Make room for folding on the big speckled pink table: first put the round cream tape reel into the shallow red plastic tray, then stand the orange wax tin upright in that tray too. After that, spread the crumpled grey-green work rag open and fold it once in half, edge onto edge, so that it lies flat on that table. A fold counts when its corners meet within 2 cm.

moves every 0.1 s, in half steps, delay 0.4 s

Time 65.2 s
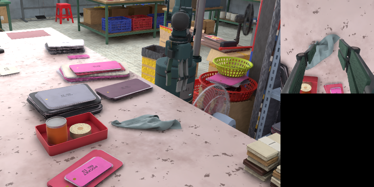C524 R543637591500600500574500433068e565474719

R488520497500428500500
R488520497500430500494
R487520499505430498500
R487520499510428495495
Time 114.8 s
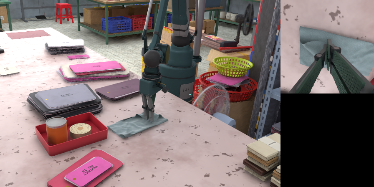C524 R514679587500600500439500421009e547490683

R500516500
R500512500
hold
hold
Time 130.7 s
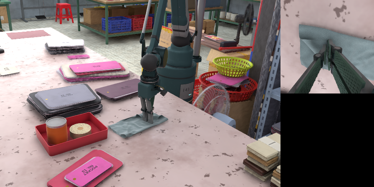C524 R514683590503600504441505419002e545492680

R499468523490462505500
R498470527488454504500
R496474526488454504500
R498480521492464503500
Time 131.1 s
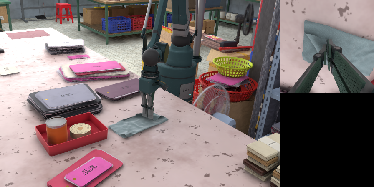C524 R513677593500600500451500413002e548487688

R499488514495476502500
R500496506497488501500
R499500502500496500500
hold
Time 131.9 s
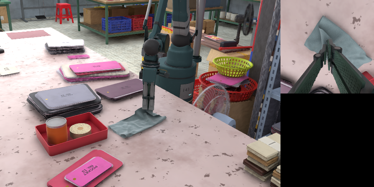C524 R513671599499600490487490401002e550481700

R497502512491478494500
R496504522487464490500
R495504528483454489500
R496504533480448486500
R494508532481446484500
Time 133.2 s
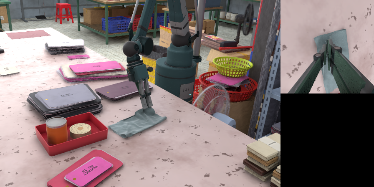C524 R510675612535590473554457427002e532485701

R500500500
hold
R500502500499500502500
R499504502497502503500
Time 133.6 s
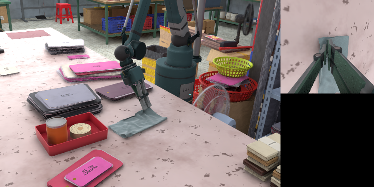C524 R510677614544587476560452437002e528488698

R499508504495504502500
R500514504490506503500
R500518504490506505500
R498512506492504505500
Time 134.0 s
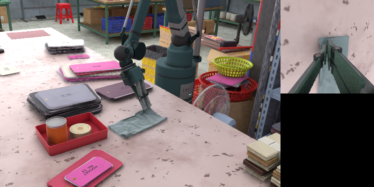C524 R510677614543587476561452437002e528488698

R499508504495502502516
R499504502497502501500
hold
hold
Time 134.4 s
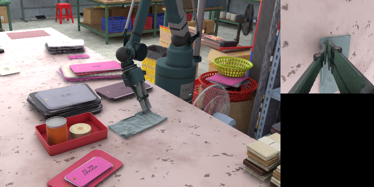C524 R510680615540586468559449437002e526488698

R500500500
hold
hold
hold
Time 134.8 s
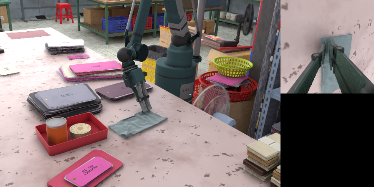C524 R509681615539586466559449438018e526488698

R497494503
R493486506500500500503
R487474510
R480466512500500500508
R471458514
R466456517500500500512
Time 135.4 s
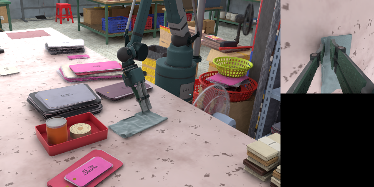C524 R509680616539586466559449438018e527487700

R461454517
R464456514
R472466511
R482478508
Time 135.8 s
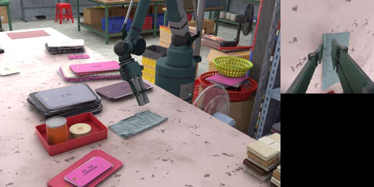C524 R502669620539586467559449438030e530483708

R488490504
hold
R501500498
hold
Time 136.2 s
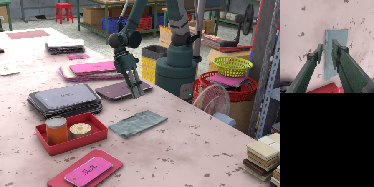C524 R496663622539586467559449438030e533480715

hold
hold
R497502475505500504494
R493506446509500510487
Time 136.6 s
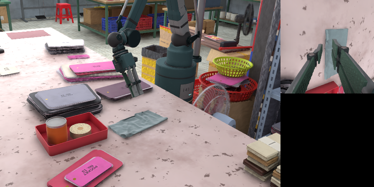C524 R496663622539586466559449438030e533480715

R492512415513500516500
R491512396517500522481
R490514382518502524500
R490512382517502524483
R488512383517502524500
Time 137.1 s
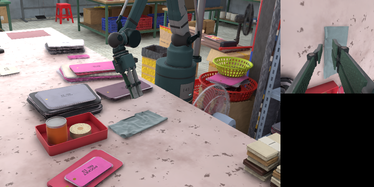C524 R495663614535589471562455435030e534482709

R488512383517502524494
R490514382515502523500
R491516387515500523500
R488522405510500519500
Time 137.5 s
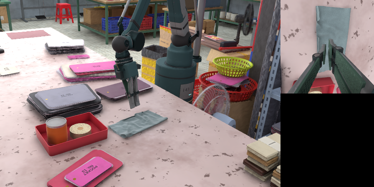C524 R493666589519597485567476430006e536488693

R487530424504502512500
R489536446
R493540458497500503500
R494538476
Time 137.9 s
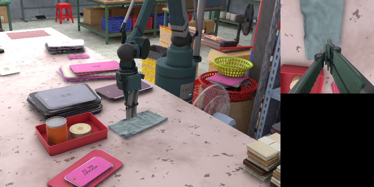C524 R490670562503600501569499428000e536498674

R499536487
R500528496
R501522496
R503514499
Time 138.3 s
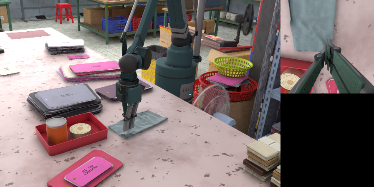C524 R488677553500600501569501427000e534506664

R501510498
R500504500
hold
hold
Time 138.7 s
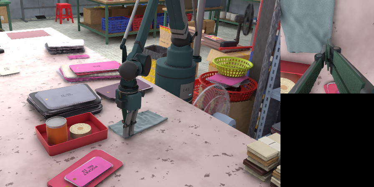C524 R488683552500600500569500427000e533508662

hold
R500492500
R500480500500500500513
R503462503
R510448508500500500540
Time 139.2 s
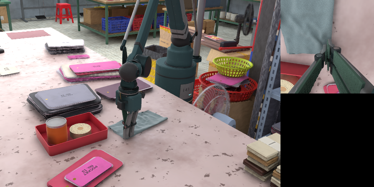C524 R488684552500600500569500427000e533508662

R528442522
R545442533500500500540
R562438544500500500529
R570438551500500500536
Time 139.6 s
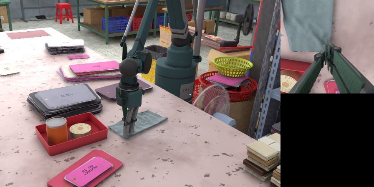C524 R489676553500600500569500427017e535504666

R575438555
R575440555501500498540
R575440555
R573438554503500499540
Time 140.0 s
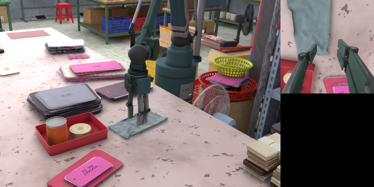C524 R502663562499600500569500427079e544493679

R573438554503500499527
R573440554503500497533
R571440554
R568444550
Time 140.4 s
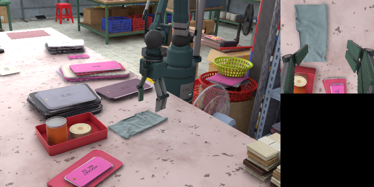C524 R520647575499600499569501427141e554482696

R553456540501500498500
R535474525
R516488513
hold
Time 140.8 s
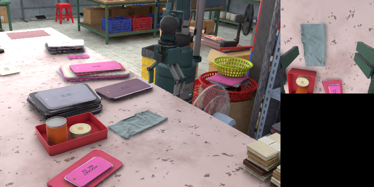C524 R534635586499600500569501427164e563475715

hold
hold
hold
hold
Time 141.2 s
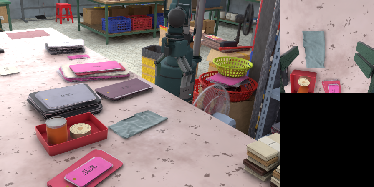C524 R538632589499600500569500427164e565474721

hold
hold
hold
hold
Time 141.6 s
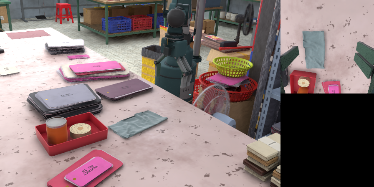C524 R538632589500600500569500427164e565474720

hold
hold
hold
hold
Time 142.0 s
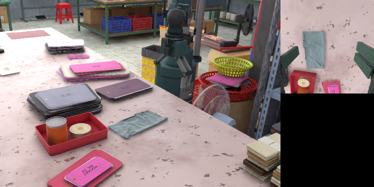C524 R538632589500600500569500427164e565474720

hold
hold
